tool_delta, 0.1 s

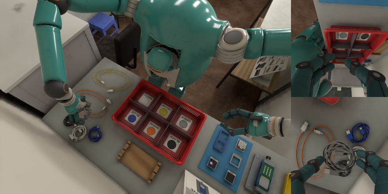R -313 679 256, 1 100 -1, -9 -1 -100, 68, tips 0 -42 145, 12 43 147, -12 43 147. L 315 580 182, -54 77 35, -56 -1 -83, 19, tips 0 19 145, 12 -18 146, -12 -18 146. Base. Camera 1620, -1 89 45, 100 1 0

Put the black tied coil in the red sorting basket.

R445504500500499503498t500502500i500500500m500498500 L500500500500500500499t500500500i500500500m500500500 B500500500
